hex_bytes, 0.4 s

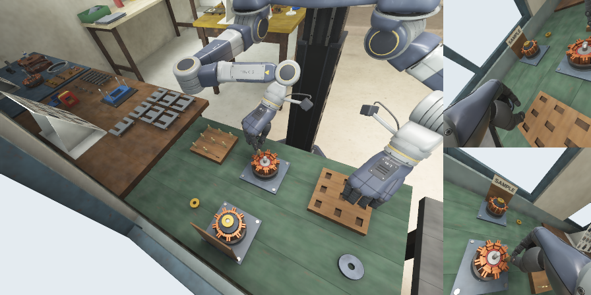R 31 523 416, -7 99 -10, -84 -11 -54, 0, tips 16 40 125, 17 53 126, 7 45 64, -10 42 57, -22 42 52. L 246 510 221, 0 100 0, 84 0 54, 5, tips 15 -33 124, 16 -61 125, 7 -44 74, -10 -40 66, -22 -39 60. Base. Camera 1441, -13 77 63, 99 17 0

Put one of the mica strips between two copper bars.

7F97F28327F67E9810FFF800800800800800800800800800800800800800800800800800800800800800F45800800800800800800800800800800800800800800800800800800
